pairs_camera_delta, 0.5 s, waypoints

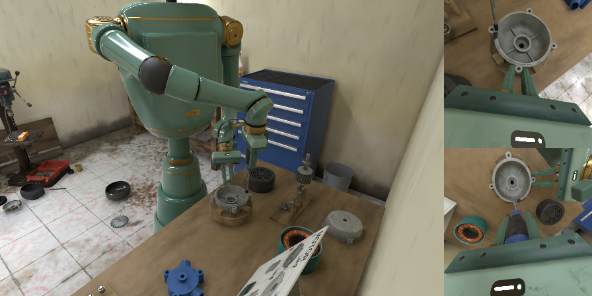R 96 45 877, -4 82 57, -22 -56 80, 29. L 25 134 1011, 7 98 -20, -99 5 -12, 15. Base. Camera 676, 1 -88 -47

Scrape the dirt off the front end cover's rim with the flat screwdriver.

R: position x=-5 y=-2 z=+20 rotation rx=+0.6 ry=-11.4 rz=-5.2 grip=-11 | L: position x=+0 y=+0 z=+0 rotation rx=+0.1 ry=+0.0 rz=+0.0 grip=-15 | base forward=+0 left=+0 turn_left=+0.0
